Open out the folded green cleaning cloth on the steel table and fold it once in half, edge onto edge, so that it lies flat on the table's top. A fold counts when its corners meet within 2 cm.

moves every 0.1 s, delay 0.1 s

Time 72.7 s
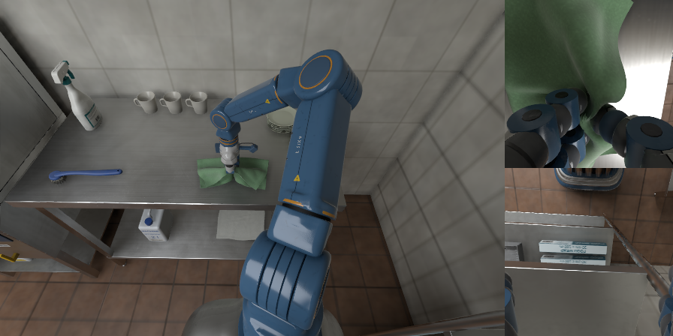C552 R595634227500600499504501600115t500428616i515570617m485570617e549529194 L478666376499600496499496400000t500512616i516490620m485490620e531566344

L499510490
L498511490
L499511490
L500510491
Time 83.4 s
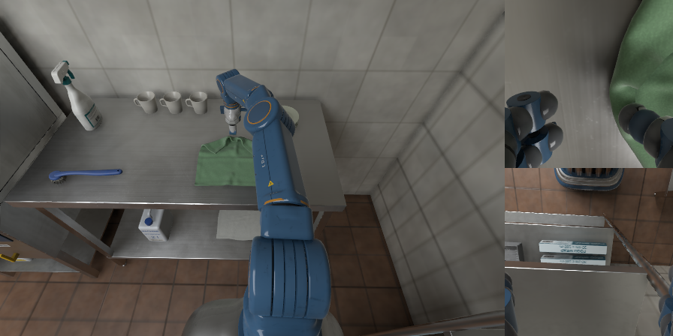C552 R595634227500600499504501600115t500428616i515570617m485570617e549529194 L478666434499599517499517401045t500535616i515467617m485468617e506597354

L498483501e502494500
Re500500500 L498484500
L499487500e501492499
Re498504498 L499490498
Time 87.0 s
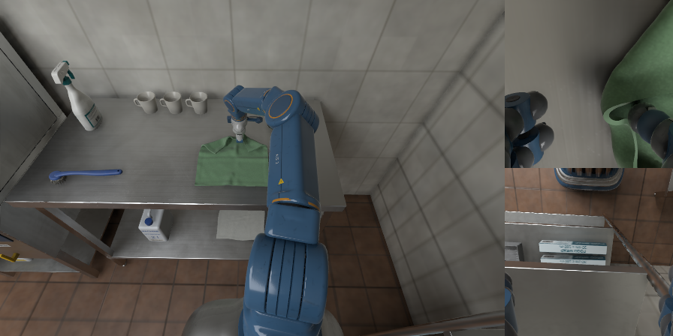C552 R595634227500600499504501600115t500428616i515570617m485570617e550529193 L484675435499594535499535406060t500542616i515459617m485460617e518593353

L500496511505500500500
L499497509504500500500
L500497507
L500498505502500500500
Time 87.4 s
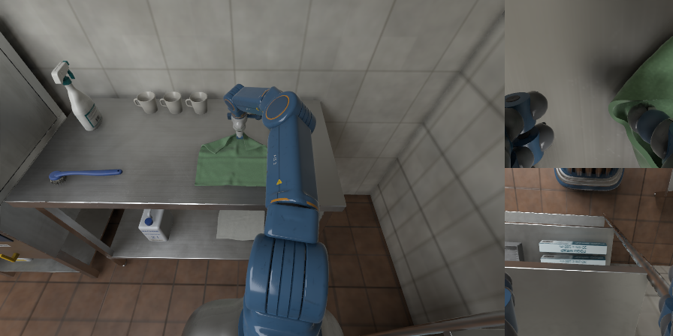C552 R595634227500600499504501600115t500428616i515570617m485570617e550529194 L484673439499592540499540408060t500542616i515459617m485460617e517594354

L500499503
hold
hold
L500501497
L501502495499500500500e505500499
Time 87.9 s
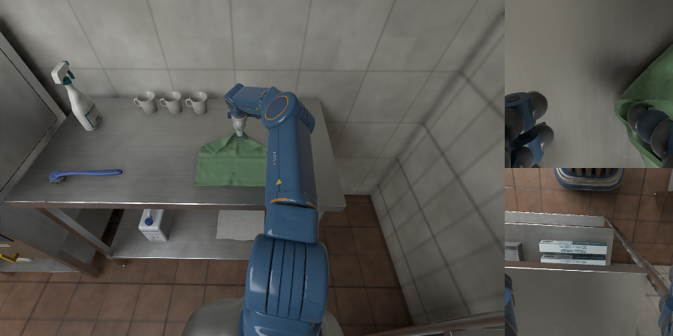C552 R595634227500600499504501600115t500428616i515570617m485570617e550529194 L484673440499591541499541409060t500542616i515459617m485460617e517594354

L502502494
L504502494
L508501496
L512501497
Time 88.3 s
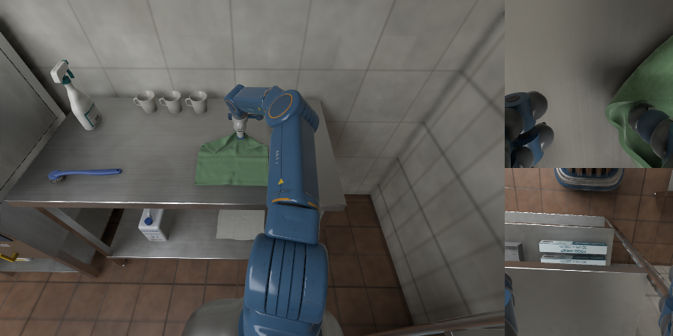C552 R595633227500600499503501600115t500428616i515570617m485570617e549529193 L485673437499591541499541409060t500542616i515459617m485460617e520592353

L514500498
L514499499
L514499500
L513499500
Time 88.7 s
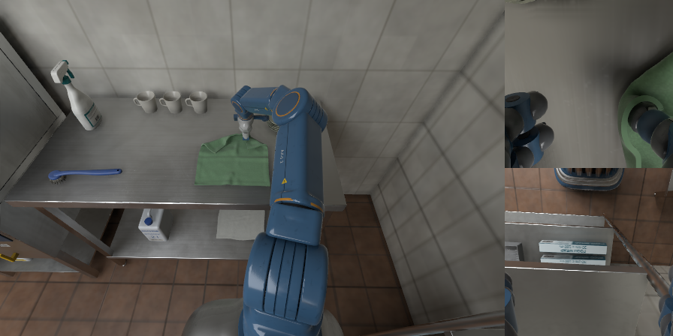C552 R595633227500600499503501600115t500428616i515570617m485570617e549529193 L491674436499591540499540409060t500542616i515459617m485460617e524590352

L514499500
L514499500
L513500501
L510500501
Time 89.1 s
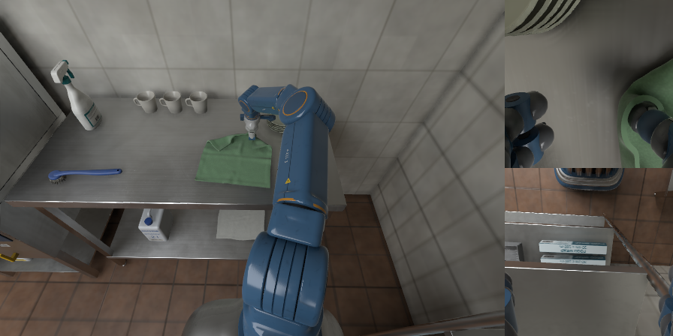C552 R595633227500600499503501600115t500428616i515570617m485570617e549529193 L498673437499591540499540409060t500542616i515459617m485460617e528590352

L508500501
L506499501
hold
hold
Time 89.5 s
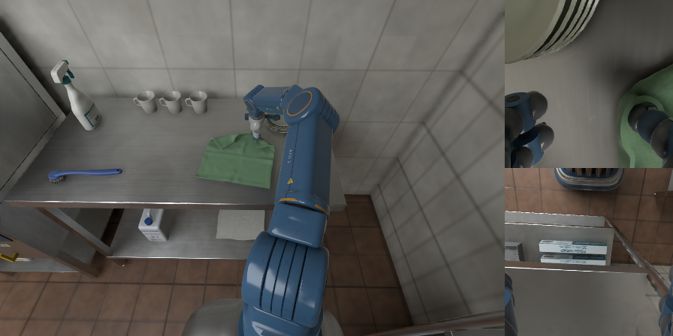C552 R595633227500600499504501600115t500428616i515570617m485570617e549529193 L501673437499591540499540409060t500542616i515459617m485460617e529590351

hold
hold
hold
L498496498498500500500t500497500i500503500m500503500
L497491496496501500500t500495500i500505500m500505500
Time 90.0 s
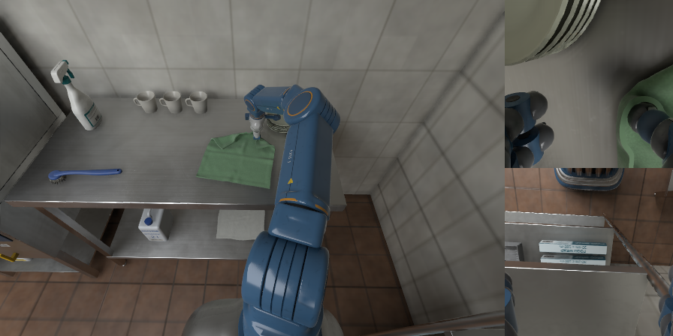C552 R595633227500600499504501600115t500428616i515570617m485570617e549529193 L501673437499592539499539408059t500541616i515460617m485460617e529589351

L497490495495502500500i500505500m500505500
L497491493494504500500t500495500i500505500m500505500
L498493489493508500500t500499500i500501500m500501500
L499496487494512501500t500496499i500503499m500503499e500496500
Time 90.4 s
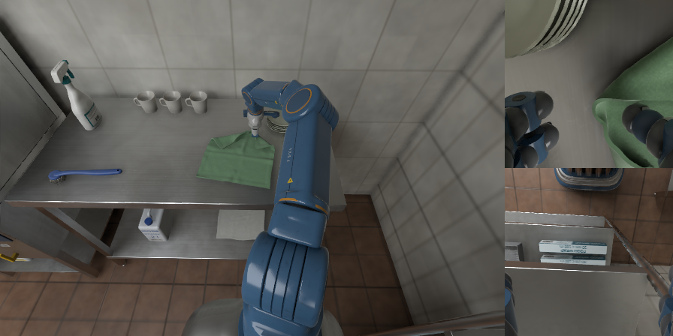C552 R595633227500600499504501600115t500428616i515570617m485570617e549529193 L500669433501595531492531405049t500536616i515464618m485465617e527587351

L501498485494514501500t500499500i500501500m500501500
L502499485493514501500t500497500i500502500m500502500
L502500485493513501500t500499500
L502500485494514501500t500499500
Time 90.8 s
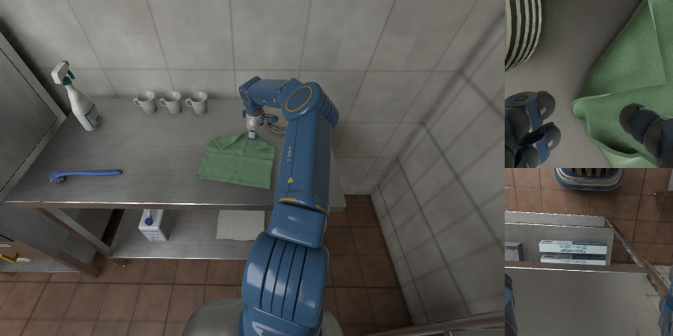C552 R595634227500600499504501600115t500428616i515570617m485570617e550529194 L500669427505598521472522406046t500534616i515466617m485466617e527586351

L502500485495514502500t500496499i500503499m500503499
L503501485495514502500t500500501i500501500m500501500
L504502485495514502500t500501500
L503504486496514503500
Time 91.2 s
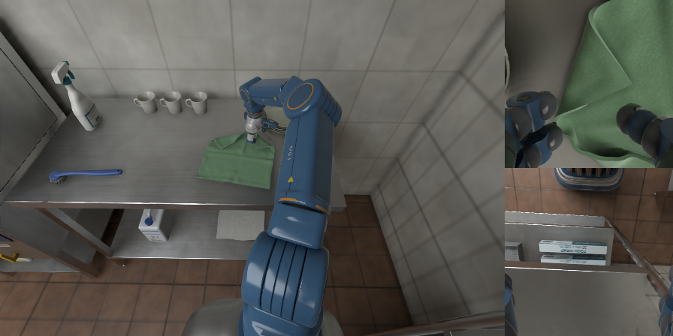C552 R595634227500600499504501600115t500428616i515570617m485570617e549529194 L502670420506599512451514414044t500533616i515467617m485468617e529584350

L503505488496513502500t500501500
L503506490496511502500
L502505493497508502500
L501503495498506501500
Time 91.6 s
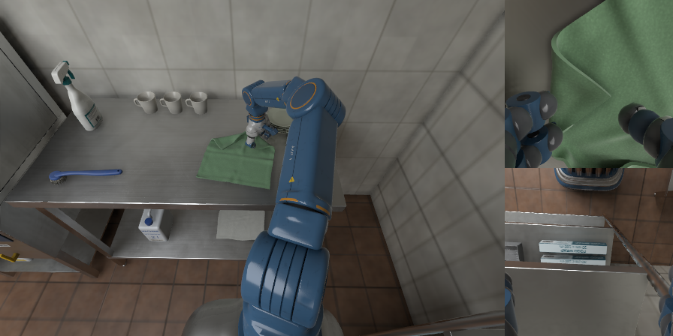C552 R595634227500600499504501600115t500428616i515570617m485570617e550529194 L503672416504600506437507423045t500534616i515467617m485467617e530584350

L500501497
hold
hold
L500500500
L500502500
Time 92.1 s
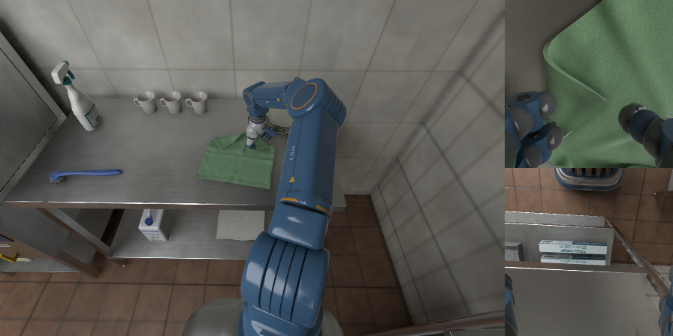C552 R595634227500600499504501600115t500428616i515570617m485570617e550529194 L503672415504600505435507424045t500534616i515467617m485467617e530583350

L500505501
L500506501
L500505501
L500505500
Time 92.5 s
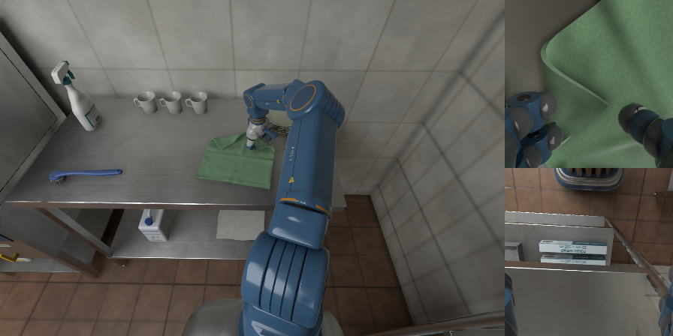C552 R595634227500600499504501600115t500428616i515570617m485570617e550529193 L503675415504600505435507424045t500534616i515467617m485467617e530585350

L500505500
L501505500
L501506500
L500506500
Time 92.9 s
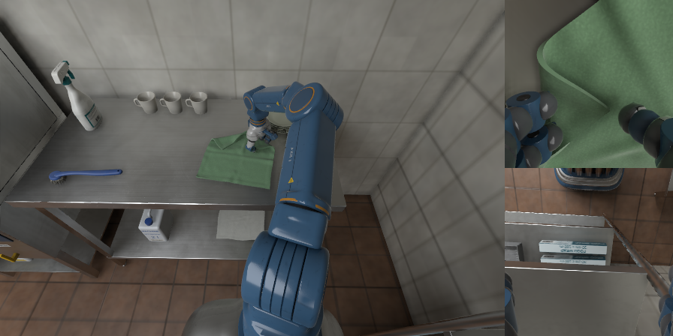C552 R595634227500600499504501600115t500428616i515570617m485570617e550529194 L503677415504600505435507424045t500534616i515467617m485467617e530587351

L499504500
L500503500e503505500
L500503500
L500503500
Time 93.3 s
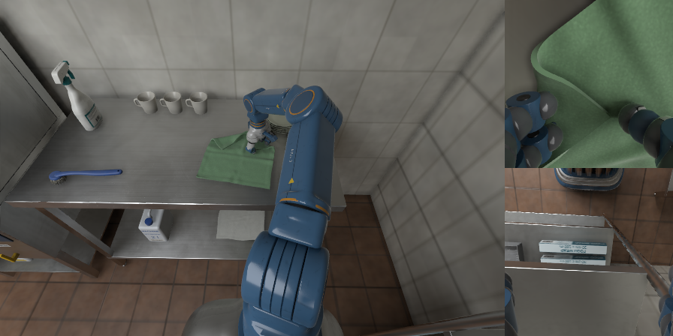C552 R595634227500600499504501600115t500428616i515570617m485570617e550529194 L503679415504600505435507424045t500534616i515467617m485467617e530589351

L500502500
L500500500
hold
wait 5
L499500497
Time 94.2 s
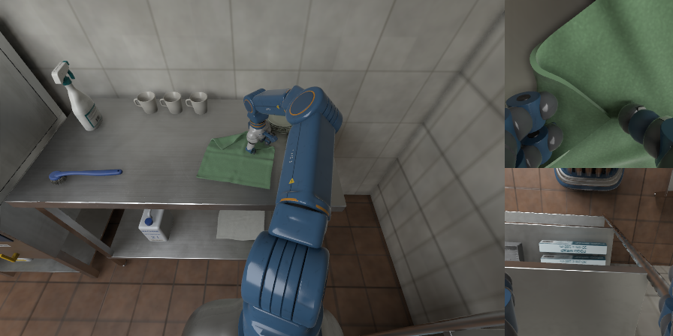C552 R595634227500600499504501600115t500428616i515570617m485570617e550529194 L503679415504600505435507424045t500534616i515467617m485467617e530589351

L497501495500499500500
L495501493500498500500
L494501491500498500500
L494501490500498500500
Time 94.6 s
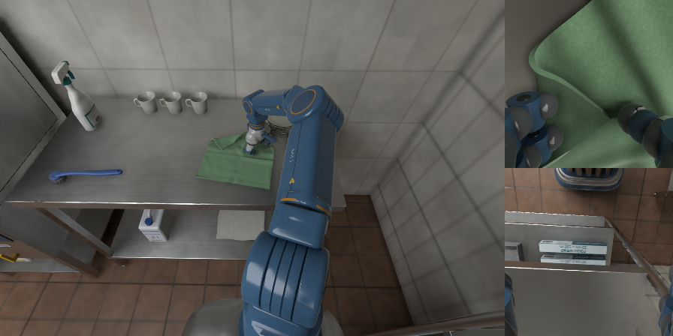C552 R595634227500600499504501600115t500428616i515570617m485570617e550529194 L502679413504600506437507423044t500534616i515467617m485467617e531587350

L493501490500497500500
L494501492
L495501493500498500500
Lt500501501
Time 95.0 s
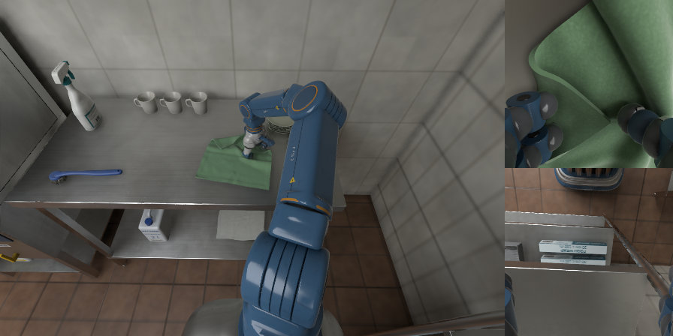C552 R595634227500600499504501600115t500428616i515570617m485570617e550529194 L499679409504600506439507421044t500534616i515467617m485467617e531584350

L499501499
hold
hold
L501501502t500495500i500505500m500505500
L502500504t500489500i500510500m500510500
